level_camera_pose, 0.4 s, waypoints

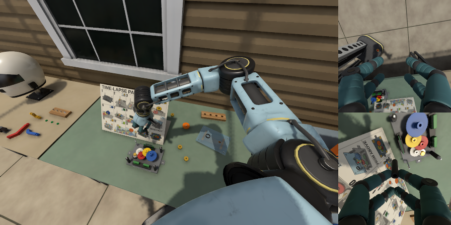R -131 503 356, -18 97 13, -58 0 -81, 8, tips 18 -11 130, 19 13 131, -19 6 128, -19 -6 128. L -500 307 -155, 0 100 0, -91 0 42, 40, tips 19 28 131, 19 -28 131, -19 -28 131, -19 27 131. Base. Head -30 48. Camera 678, 0 74 67, 100 0 0
R467626339482597513442500419008t500500500i500500500m500500500r500500500 L375577211500600500409500542040t500500500i500500500m500500500r500500500 B500500500 E500500

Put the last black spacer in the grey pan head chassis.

R449632336480597512449500414000t500508497i498486494m500494497r500506497 Lr500501500
